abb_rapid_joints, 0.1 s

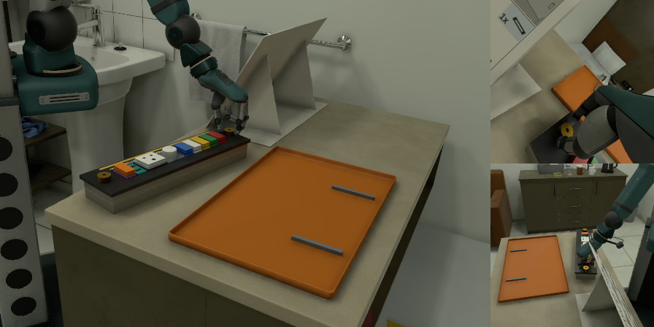R joints 48 17 132 -6 0, 381 -334 64, 0 0 -100, 67 -74 0, 12, tips 15 28 124, 15 65 125, 6 45 69. Torso joints 559. Base. Camera -97 -1274 475, 44 79 -43, 89 -46 6
MoveAbsJ [48.0,16.7,132.1,-5.8,-0.2], vmax, fine, tool0;
g_MoveTo 12.0;
Set_thumb [15.3,28.0,124.2];
Set_index [15.0,65.1,124.9];
Set_middle [6.5,44.8,68.7];
Set_torso [559.0];
Set_base [0.0,0.0,0.0];

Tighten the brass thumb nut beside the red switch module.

MoveAbsJ [48.0,16.8,132.0,-5.8,-0.2], vmax, fine, tool0;
g_MoveTo 15.8;
Set_thumb [10.3,26.0,124.2];
Set_index [19.0,68.1,124.9];
Set_middle [6.4,44.7,68.8];
